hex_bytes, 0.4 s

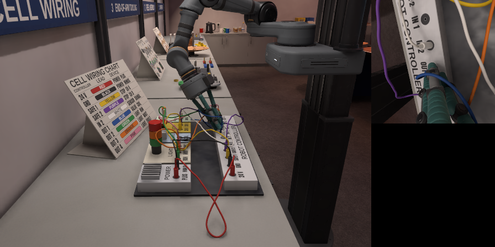R 113 410 995, 49 83 -27, -80 30 -52, 16. Base. Camera 475, -1 37 93, 100 2 0

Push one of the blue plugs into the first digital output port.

80F7F67E4800800800C86800800800
